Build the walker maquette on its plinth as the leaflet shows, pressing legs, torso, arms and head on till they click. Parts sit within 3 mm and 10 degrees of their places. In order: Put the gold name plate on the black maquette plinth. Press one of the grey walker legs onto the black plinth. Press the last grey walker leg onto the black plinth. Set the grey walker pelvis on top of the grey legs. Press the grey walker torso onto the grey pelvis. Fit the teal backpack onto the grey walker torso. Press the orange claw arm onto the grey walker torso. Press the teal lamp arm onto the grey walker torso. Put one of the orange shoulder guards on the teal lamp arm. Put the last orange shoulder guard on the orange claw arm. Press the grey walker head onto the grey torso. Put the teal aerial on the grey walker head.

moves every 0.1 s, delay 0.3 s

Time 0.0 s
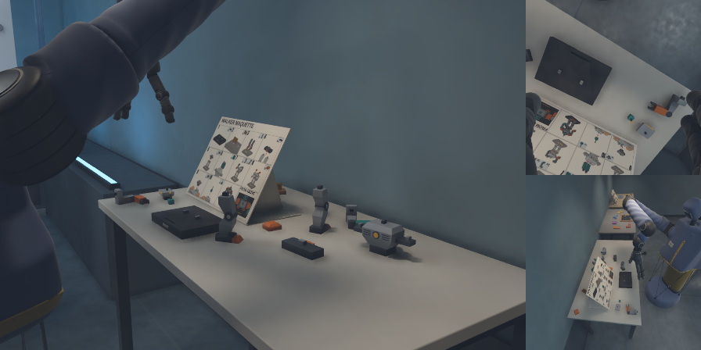C513 R418533594500600500414500551152t500408677i515590678m485590678e488442511

R498499500
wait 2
R499499499e502500502
Re502499502
Re502499503
Re503499504
R498500500e503498504
Re503497504
Re503497504
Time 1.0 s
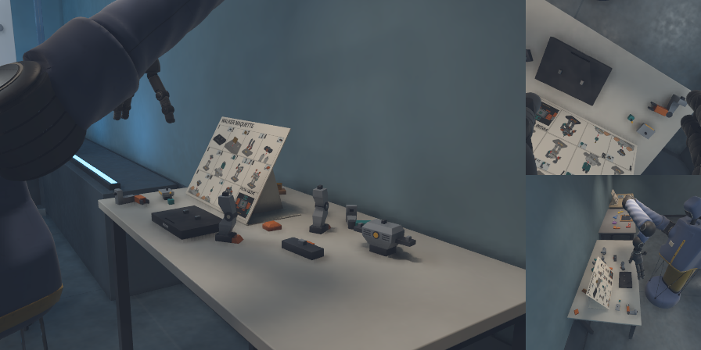C513 R418533594500600500414500551152t500408677i515590678m485590678e489441511

Re504496504
Re505496505
Re505495505
Re505494505
Re505494505
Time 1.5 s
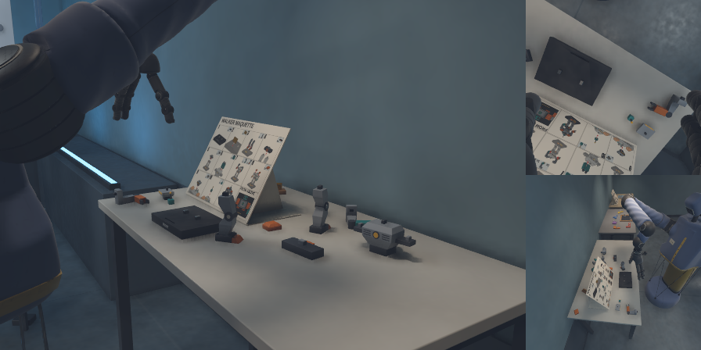C513 R418533594500600500414500551152t500408677i515590678m485590678e490438513

Re505494506
Re505494506
Re504493506
Re504493506
Re504493506
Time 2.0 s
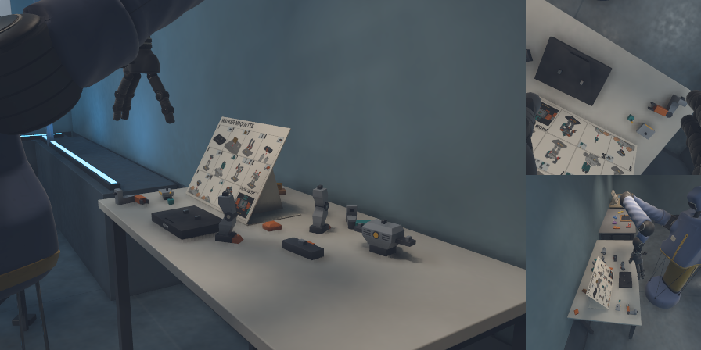C513 R418533594500600500414500551152t500408677i515590678m485590678e492434515

Re504493506
Re504494506
Re504494506
Re504494506
Re503493506
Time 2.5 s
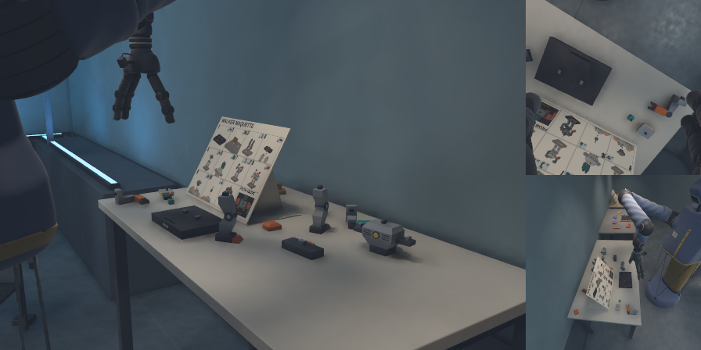C513 R418533594500600500414500551152t500408677i515590678m485590678e494429518

Re503493505
Re503494505
Re503494505
Re503494505
Re502494505
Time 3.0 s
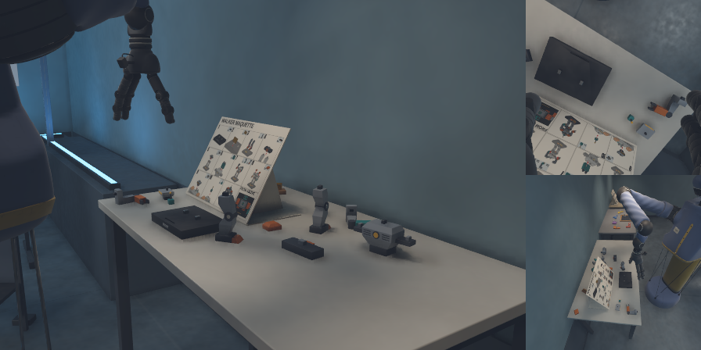C513 R418533594500600500414500551152t500408677i515590678m485590678e495425521

Re502494505
Re502494505
Re502494505
Re502494505
Re502494505
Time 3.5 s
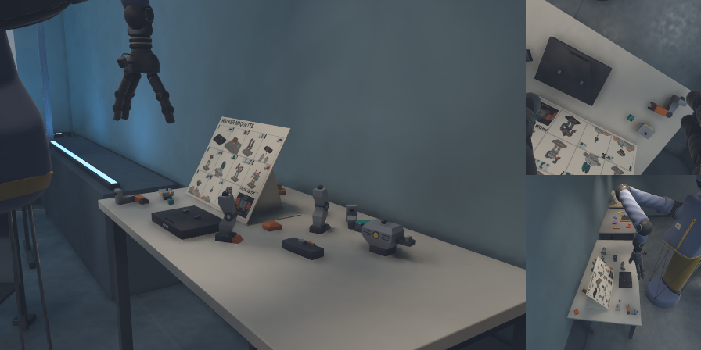C513 R418533594500600500414500551152t500408677i515590678m485590678e496420524

Re502494505
Re501493505
R499498499e501493504
Re501496503
Re501497503
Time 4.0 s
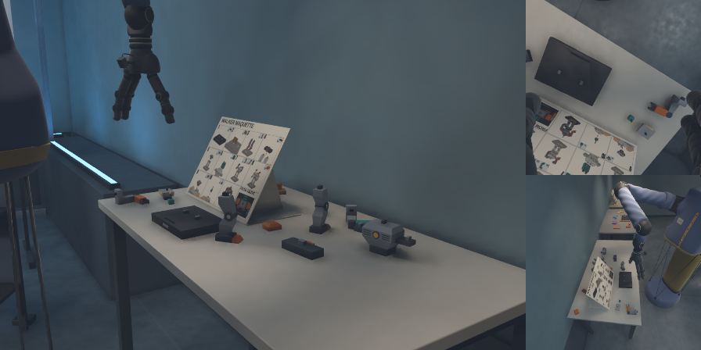C513 R418533594500600500414500551152t500408677i515590678m485590678e496416526

Re501497503
R498498500e501497503
Re501499502
Re500499502
hold
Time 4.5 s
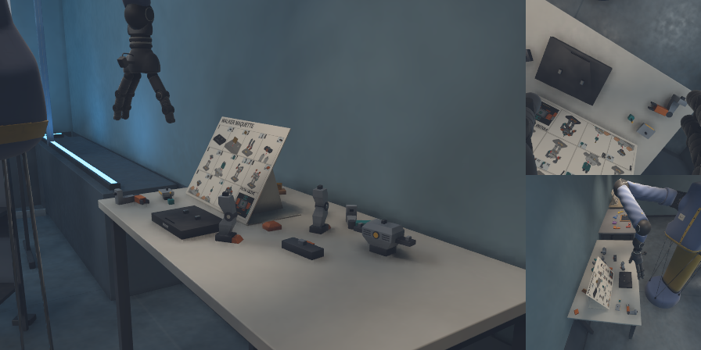C513 R418533594500600500414500551152t500408677i515590678m485590678e497412528

R499497500e501499501
hold
hold
hold
hold
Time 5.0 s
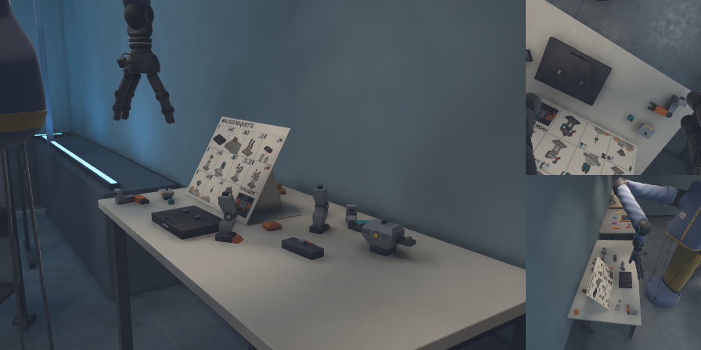C513 R418533594500600500414500551152t500408677i515590678m485590678e497411529

hold
B501500501
B507497509
B516493522
B526490535
B533488544
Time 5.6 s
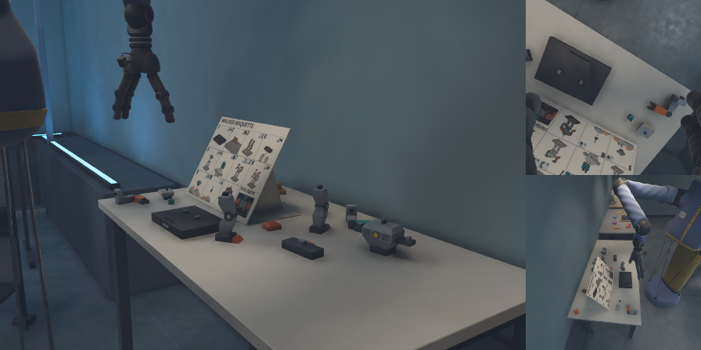C513 R417533594500600500414500551152t500408677i515590678m485590678e497411529

B537487548
B536487548
B531488542
B524491532
B514495518
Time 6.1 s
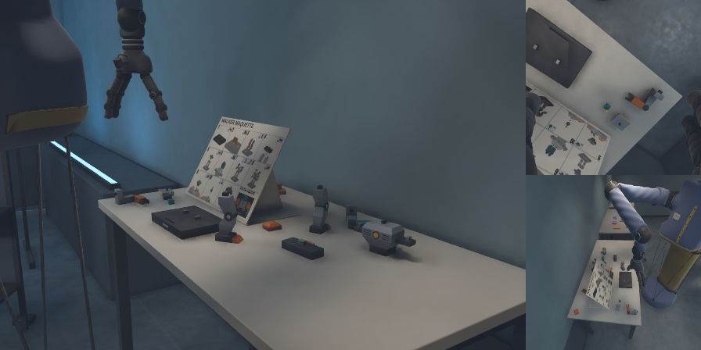C513 R407533613499600500407500538152t500408677i515590678m485590678e494411556

hold
hold
hold
hold
hold
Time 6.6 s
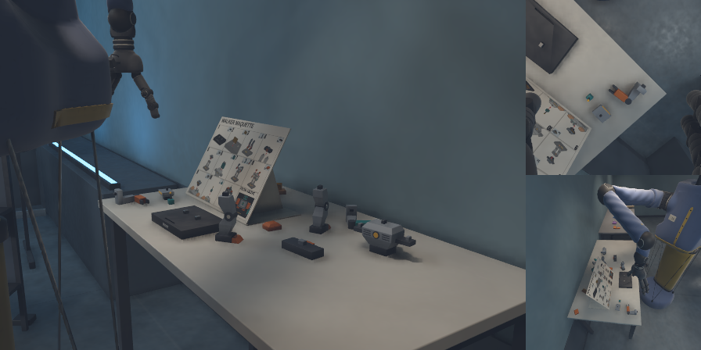C513 R399533621500600500405500530152t500408677i515590678m485590678e490410576

hold
hold
hold
R508493503t500505500i500495500m500495500
R520489508t500512500i500488500m500488500e510484491
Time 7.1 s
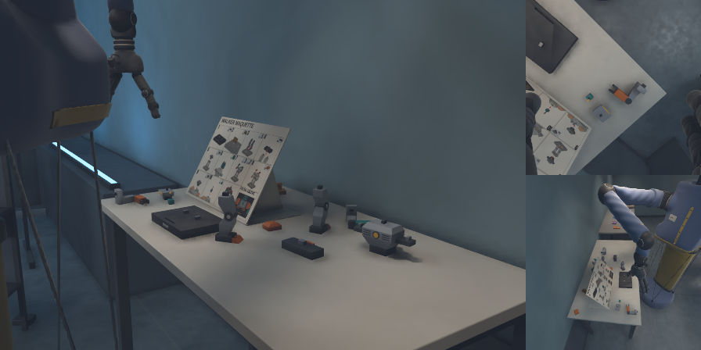C513 R399533622500600500405500530152t500408677i515590678m485590678e490411576

R533488516e512475487
R542490522t500510499i500490499m500489499e517482486
R547492524t500508499i500489499m500489499e523494487
R549495523500501500500t500507500i500489500m500489500e523500488
R550495522500505500500t500506500i500488500m500488500e523501488
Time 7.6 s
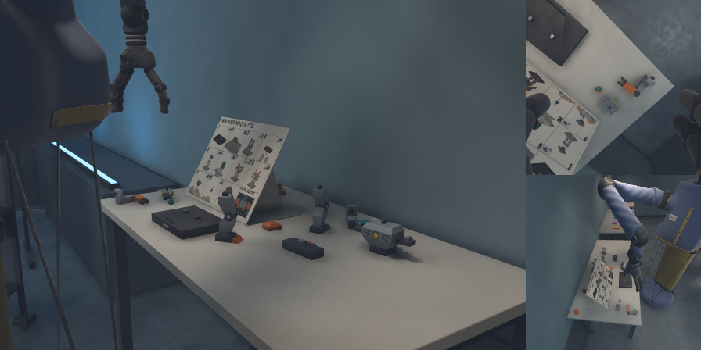C513 R410529626500600500405500530137t500419677i515579679m485579678e494405572

R549495520501510500500t500506500i500487500m500487500
R551493519501514499500t500507500i500488500m500488500
R552493519501517499500t500508500i500488500m500488500
R551493520502518499500t500509500i500488500m500488500e519505489
R550495520501518499500t500509500i500488500m500488500e515505491
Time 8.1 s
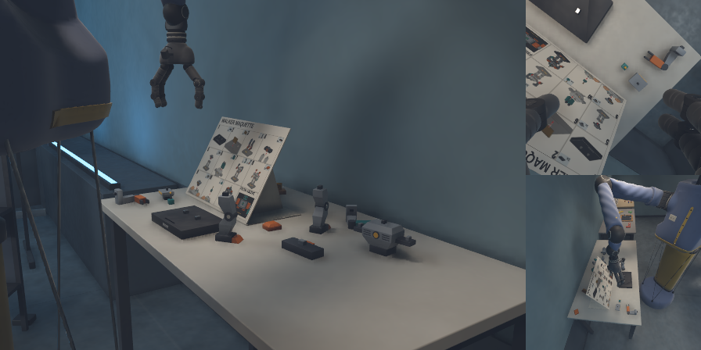C513 R437527639499600500408499540109t500430677i515561678m485561678e507403565

R550495522501518500500t500509500i500488500m500488500e513506493
R548494523501518500500t500509500i500488500m500488500
R548497523502517499500t500510500i500488500m500488500
R549501524502517499500t500510500i500488500m500488500
R547509524501518500500t500512500i500488500m500488500
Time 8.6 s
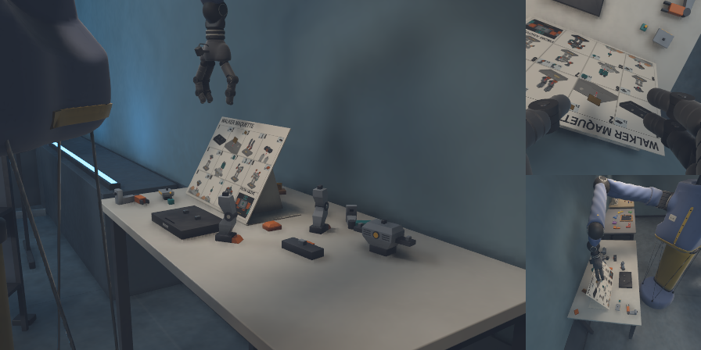C513 R465524650499600501426498568079t500443677i515544678m485544678e517405559

R544517523501518500500t500512500i500490500m500494500e500523507
R539528519502517500500t500512500i500495500m500495500e501527507
R535536515502517500500t500512500i500497500m500496500e502533507
R529543512502518500500t500512500m500497500e501538508
R523546510502518500500t500505499i500494499m500495499e499545510
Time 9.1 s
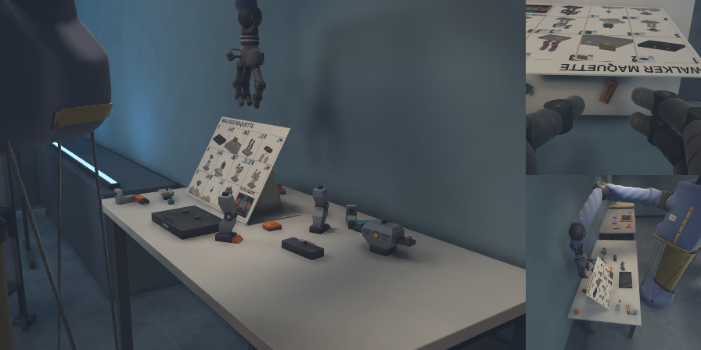C513 R491530664499600503452497588047t500459677i515528678m485529678e521412559

R519549509502516500500t500503500i500499500m500499500
R516552508502514500500t500505499i500496499m500496499
R511554507502509499500t500513497i500493498m500492498
R506555505t500501500i500501500m500499500
R504555504t500498501i500503501m500503501e484539512
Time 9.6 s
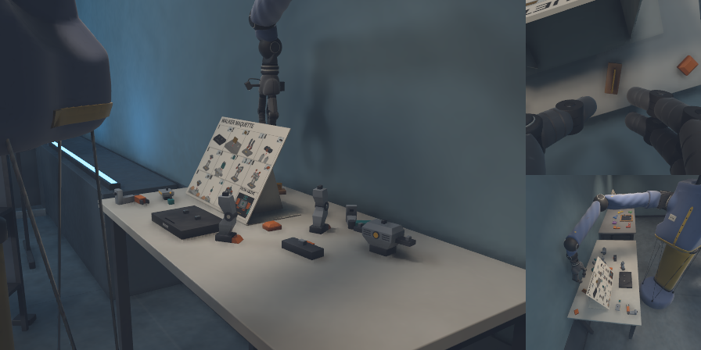C513 R506554670498600505482495598031t500470676i515524678m485524678e521431562

R504553502
R501545500i500503501
R498535499
R496523499
R495512499
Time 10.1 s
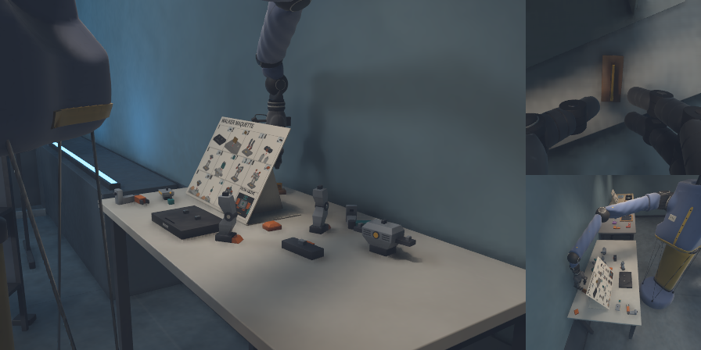C513 R511583673499600505488495599029t500473676i515524678m485524678e516451567

R496504499500500500500
hold
hold
hold
hold
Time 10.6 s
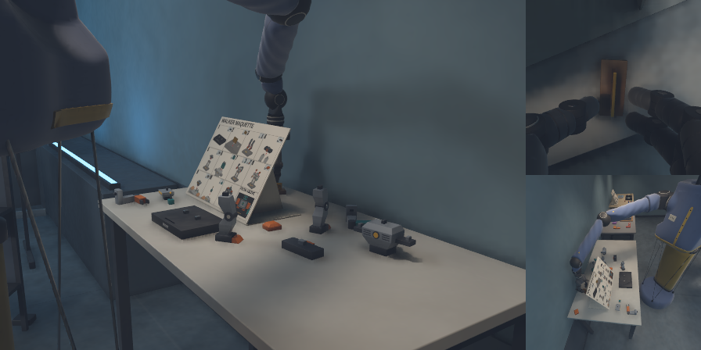C513 R510593673499600505487494599029t500473677i515525678m485525678e513460568

R498498499
R497497498
R497496498
hold
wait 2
R497510499
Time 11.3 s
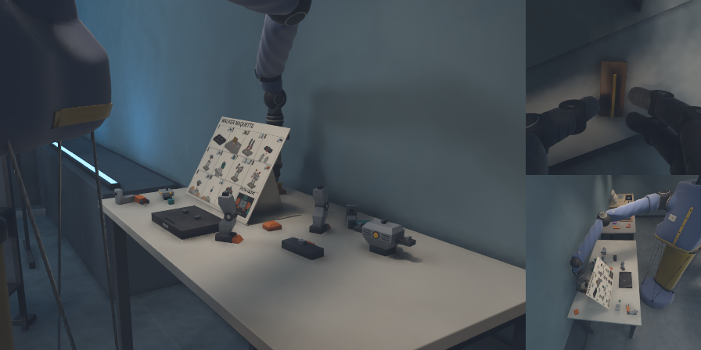C513 R509592673499600506487494599029t500473677i515525678m485525678e513459568

R496520500500499500500
R496522500
R498515500
R499506499
hold
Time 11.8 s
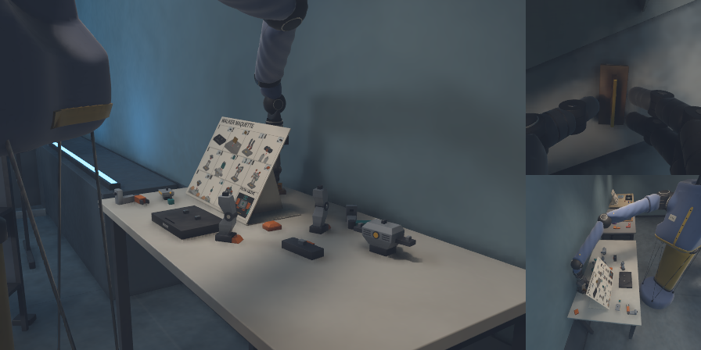C513 R508598673499600505486495599029t500473677i515525678m485525678e511463568

hold
hold
R499498498
R499497497t500504500i500496500m500496500e496501501
Rt500505500i500495500m500495500e495500502
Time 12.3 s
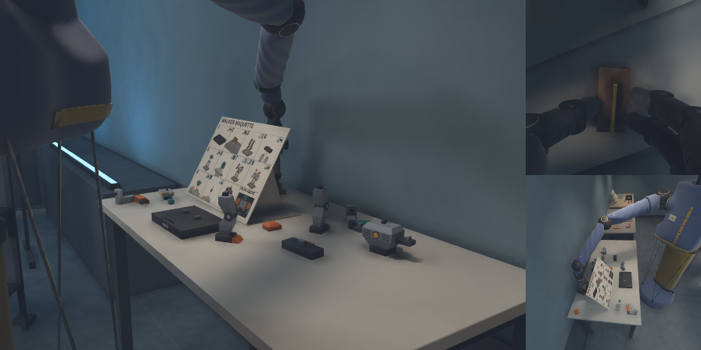C513 R509601673499600506486494599029t500473677i515525678m485525678e509466569

Rt500505500i500495500
Rt500505500i500495500m500495500
R499497499t500505500i500495500m500495500
Rt500505500i500495500m500495500
R499498499t500505500i500495500m500495500
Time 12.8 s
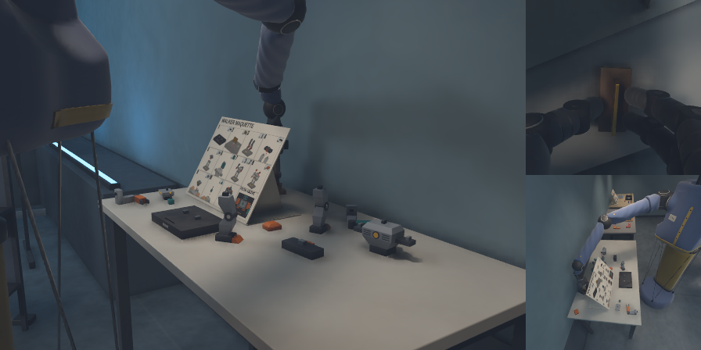C513 R509601673499600506486494599020t500478677i515521678m485521678e510465569

Rt500505500i500495500m500495500
Rt500505500i500495500m500495500
Rt500505500i500495500m500495500
Rt500505500i500495500m500495500
Rt500501500i500499500m500499500
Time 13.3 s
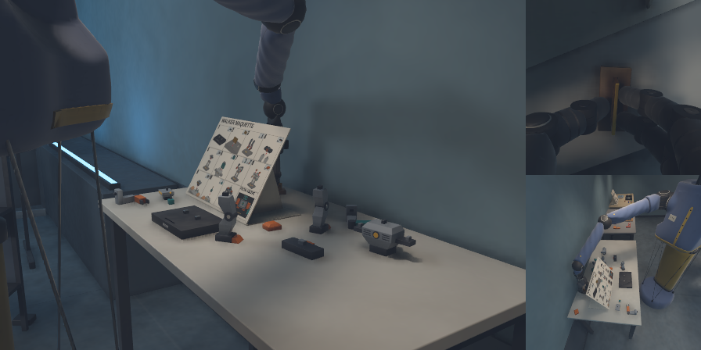C513 R509601673499600505486494599006t500485677i515514678m485514678e510465569

Rt500509496i500493497m500493497
Rt500518490i500485493m500486493
Rt500525486i500480490m500480490
hold
Ri500480491
hold
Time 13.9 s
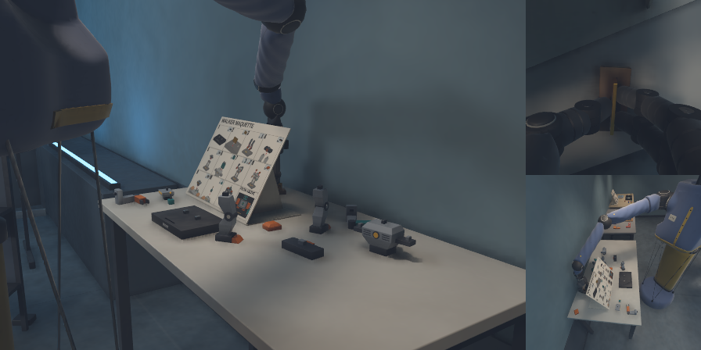C513 R509601673499600505486494599000t500489676i515510678m485510678e510465569

hold
R499496498
R499495498
R499492498
R499490499
R499489499
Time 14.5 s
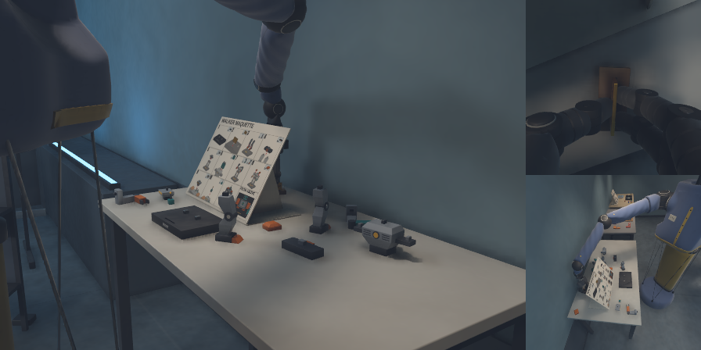C513 R509600673499600506486494599000t500490676i515510678m485510678e510464569

R499489498
R499490498
R499492498
hold
hold
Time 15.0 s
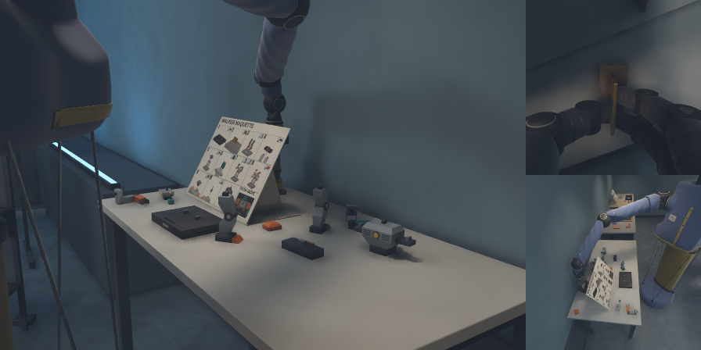C513 R509596672499600506486494599000t500490676i515510678m485510678e512462568

R498498499
hold
R498496499
R498487499
R499475498
R499459497
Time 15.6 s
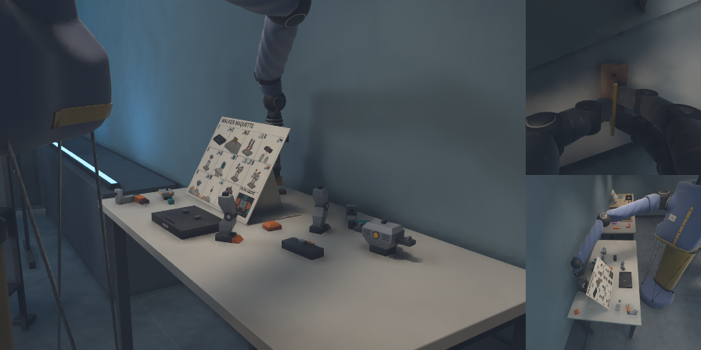C513 R509595672499600505486494599000t500490676i515510678m485510678e513460568

R499449496500499500500e508470497
R497442496500495500500e508464498
R495441494499491500500e505464497
R491441493499487500500e504465496
R489440491499484500500e504462494
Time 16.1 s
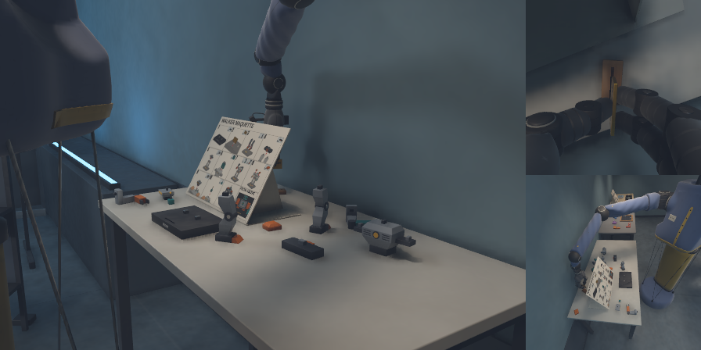C513 R509577671499600506485494599000t500490676i515510678m485510678e518450565

R488442487499483500500e505464492
R487443483499482500500e506463489
R484447479499482500500e507465487
R480452475499483500500e507468486
R475460468499483501500e510474484
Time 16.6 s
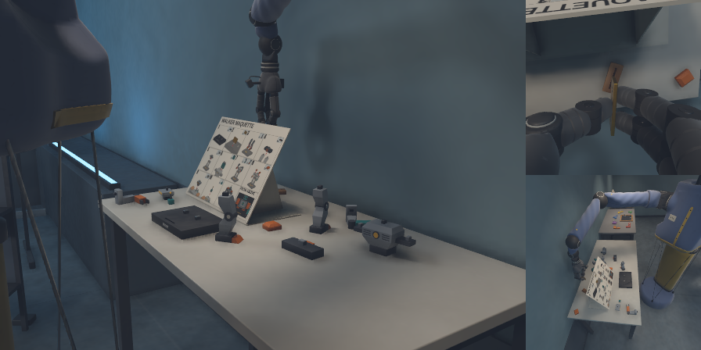C513 R504546667498600506460494591000t500490676i515510678m485510678e525428559

R472469462499483501500e513478481
R468480459499482500500e513484482
R466491458499482500500e511490485
R466501457499483501500e511496487
R466506456499483501500e512499487
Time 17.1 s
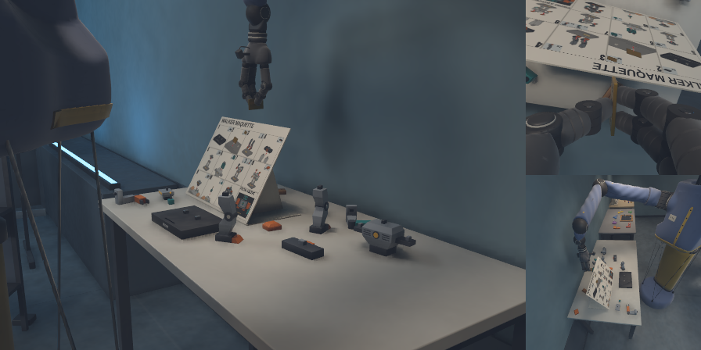C513 R493525650497600506433493574000t500490676i515510678m485510678e532410548

R466509455500483501500e511503489
R466510453500482501500e511504489
R465508454500482501500e507502492
R464508456500483500500e504502496
R463509457500483500500e501503500
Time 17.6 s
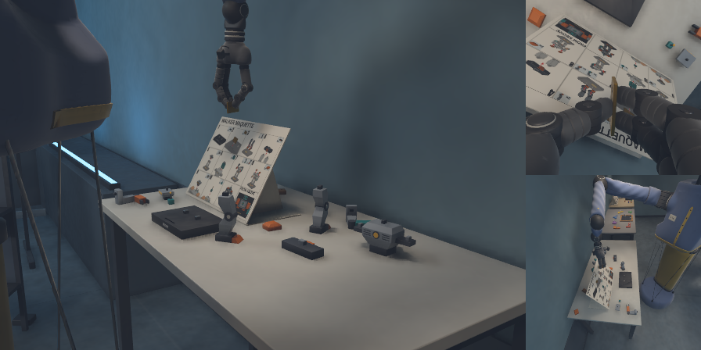C513 R475527627495600505413493549000t500490676i515510678m485510678e539406540

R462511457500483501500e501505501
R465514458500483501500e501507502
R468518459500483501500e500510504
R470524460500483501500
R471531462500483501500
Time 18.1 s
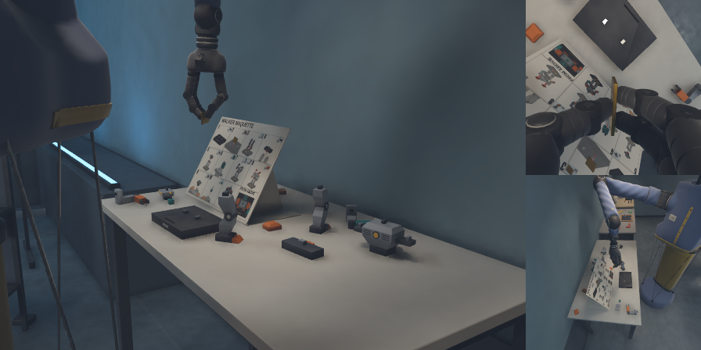C513 R457533604493600505402493519000t500490676i515510678m485510678e541406537

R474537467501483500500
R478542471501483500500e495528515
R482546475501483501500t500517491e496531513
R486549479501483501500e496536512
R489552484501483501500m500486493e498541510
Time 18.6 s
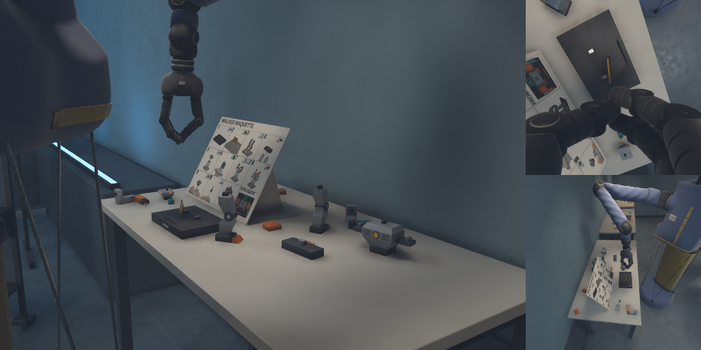C513 R442550585492600504401493487000t500496673i515504676m485505676e538414543

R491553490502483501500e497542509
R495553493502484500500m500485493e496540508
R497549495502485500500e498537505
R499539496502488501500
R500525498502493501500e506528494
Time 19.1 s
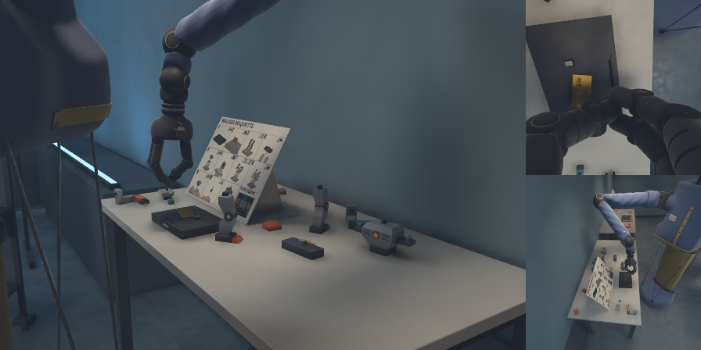C513 R436578576490599503410492457000t500497673i515505676m485505676e534433551

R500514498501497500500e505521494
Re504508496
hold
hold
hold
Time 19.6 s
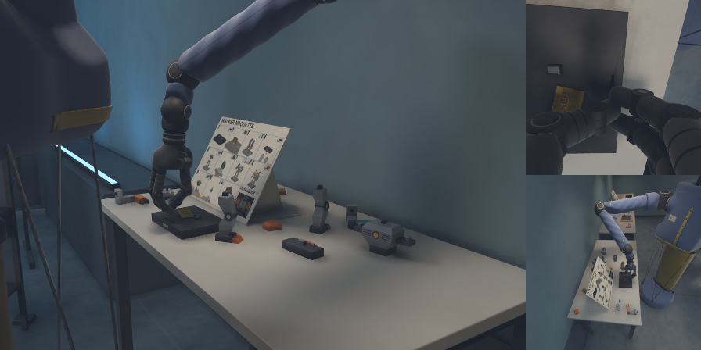C513 R436594575489599503418492443000t500497673i515505676m485505676e534449552

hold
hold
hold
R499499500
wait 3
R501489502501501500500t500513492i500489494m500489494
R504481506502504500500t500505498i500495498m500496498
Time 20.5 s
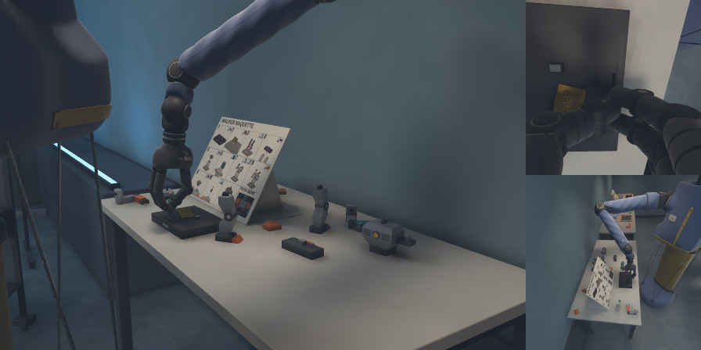C513 R436594575489599503418492443000t500497673i515505676m485505676e534449552

R511486511505508501500t500486502i500512501m500512501
R516497515507511501500t500489503i500508502m500508502
R519502516508513501500t500482503i500516502m500515502
R518503516507513501500t500480502i500519501m500519501
R511502510505508501500t500475501i500524500m500524501
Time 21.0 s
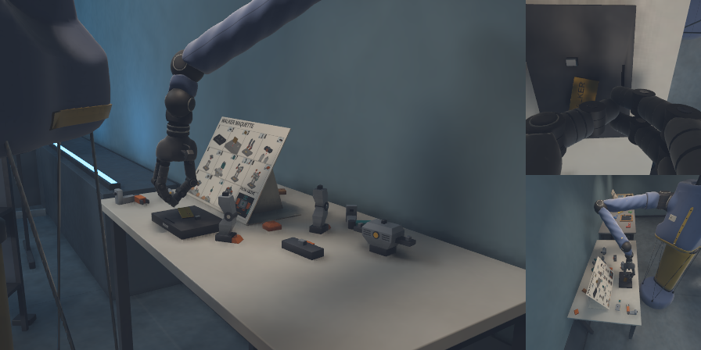C513 R440589579488599509414494450000t500492674i515508676m485509676e538446549

R503500504502503500500t500473500i500526500m500527500
Rt500472500i500529500m500529500
Rt500475500i500526500m500526500
hold
hold
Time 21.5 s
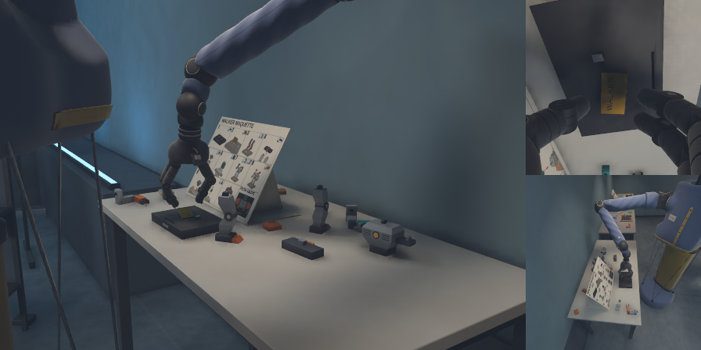C513 R446590585489598518407497463057t500459677i515538678m485539678e544449542

hold
R499499498
Re501498499
hold
hold
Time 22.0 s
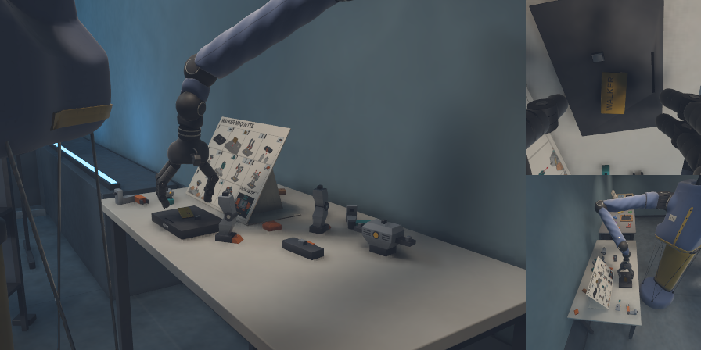C513 R446590585489598518407497463099t500438677i515560678m485560678e544449542

hold
Rt500498500i500502500m500502500
Rt500491502i500509502m500509502
Rt500484503i500517502m500520502
Rt500476500i500526500m500521501
Rt500481499i500518499m500520498
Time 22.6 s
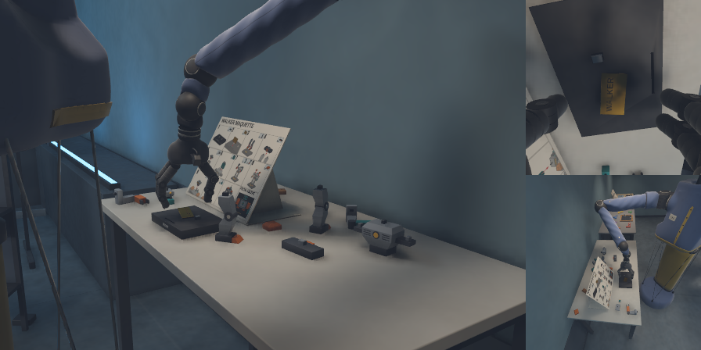C513 R446590585489598518407497463100t500438677i515560678m485560678e544448542

Ri500514498m500513498
Rt500493499
hold
Rt500498499
Rt500509499i500491500m500491500
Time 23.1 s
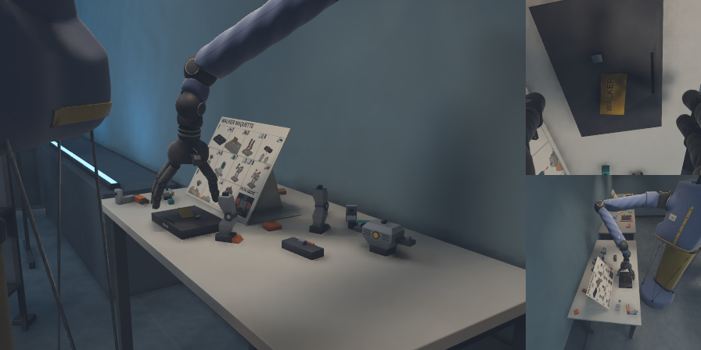C513 R446590585489598518407497463152t500411678i515587679m485587679e544448542

Rt500512499i500488500m500488500
Rt500511500i500488500m500489500
Rt500509499i500489499m500490499
Rt500507500i500489500m500489500
Rt500507500i500489500m500489500
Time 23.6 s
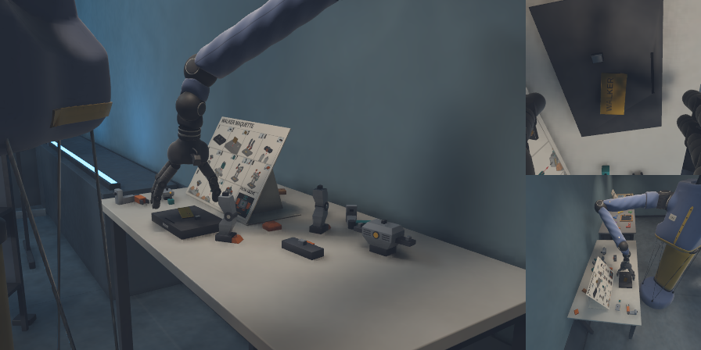C513 R446590585489598518407497463145t500416677i515583679m485583679e544448542

Rt500506500i500488500m500489500
Rt500506500i500488500m500489500
Rt500507500i500488500m500489500
Rt500508500i500488500m500489500
Rt500509500i500488500m500488500
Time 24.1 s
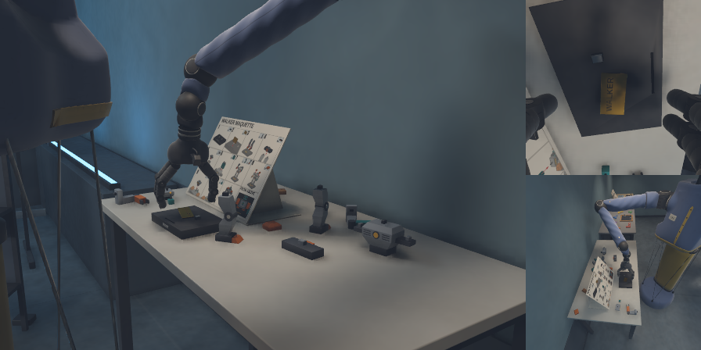C513 R446590585489598518407497463117t500428677i515566678m485567678e544448542

Rt500509500i500488496m500488499
Rt500509500i500488490m500488493
Rt500509500i500487485m500488488
Rt500509500i500490486m500487484
Rt500510496i500496493m500496493
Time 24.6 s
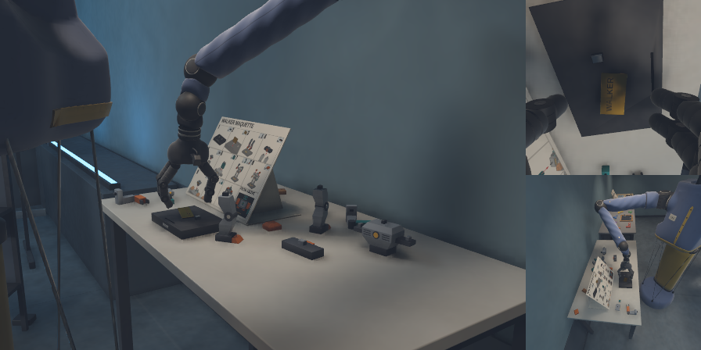C513 R446590585489598518407497463087t500439677i515548677m485550678e544448542

Rt500512490i500498496m500497493
Rt500512485m500499496
Rt500512489m500499499
Rt500510498i500494497m500495497
Rt500499500i500500499m500499500
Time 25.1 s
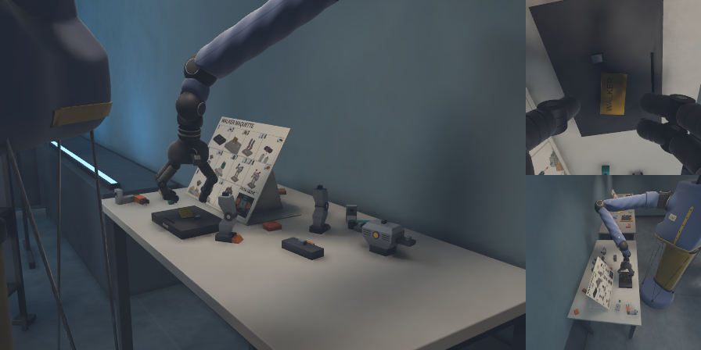C513 R446590585489598518407497463058t500454673i515534662m485536664e544448542

Rt500499496i500501500
Rt500501496i500499500m500498499
Rt500508496i500494499m500494498
Rt500500498i500501501m500501500
Ri500503501
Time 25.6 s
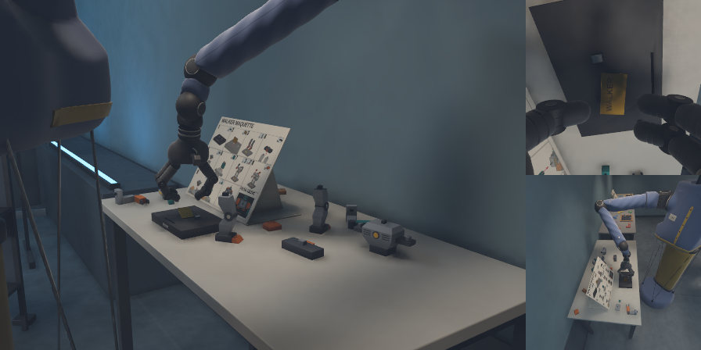C513 R446590585489598518407497463045t500464663i515532659m485532660e544448542

hold
hold
hold
R498506501
R497515503500499500500
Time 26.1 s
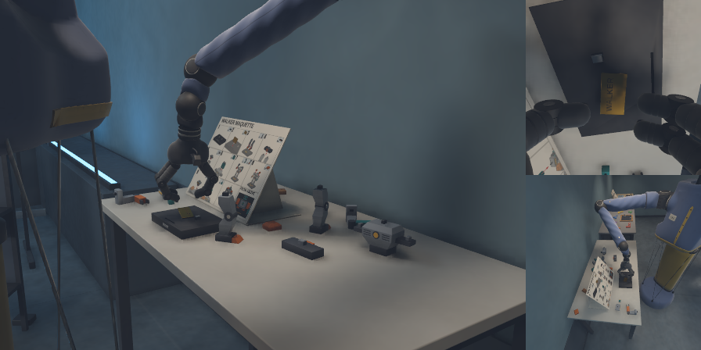C513 R446590585489598518407497463044t500465658i515533660m485532660e544448542

R496521504
R497522504
R497518503e496513503
R498513501
R498505500
